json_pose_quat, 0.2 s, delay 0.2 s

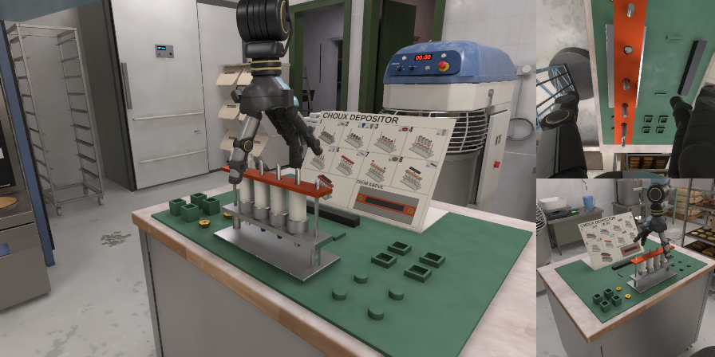R 543 135 1108, 3 -1 -100, 98 -19 3, 152, tips 0 -92 176, 30 121 160, 0 90 179, -30 122 159. Camera -15 -260 1277, 78 56 -28, 58 -82 -2
{"arm": {"position": [0.543, 0.135, 1.108], "rotation": [0.011, 0.771, 0.637, 0.009], "gripper": 0.152, "thumb": [0.000, -0.092, 0.176], "index": [0.030, 0.121, 0.160], "middle": [0.000, 0.090, 0.179], "ring": [-0.030, 0.122, 0.159]}}

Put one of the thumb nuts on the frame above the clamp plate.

{"arm": {"position": [0.547, 0.144, 1.122], "rotation": [0.011, 0.767, 0.642, 0.008], "gripper": 0.138, "thumb": [0.000, -0.080, 0.176], "index": [0.030, 0.124, 0.157], "middle": [0.000, 0.078, 0.178], "ring": [-0.030, 0.125, 0.157]}}
